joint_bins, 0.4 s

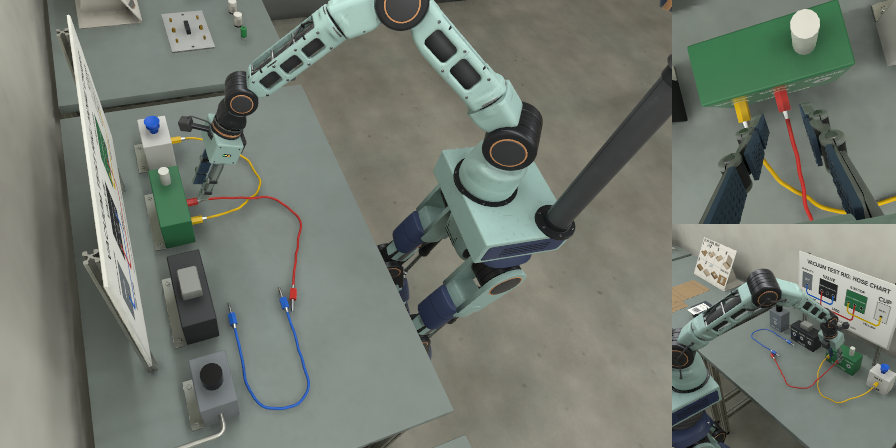R joints 35 49 24 89 -18 27 -13, 656 -168 108, 36 4 -93, 11 -99 0, 39. Torso joints 416. Camera 642 589 1061, -24 -52 -82, -96 24 13

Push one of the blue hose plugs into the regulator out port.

125 120 124 138 130 124 137 71 128
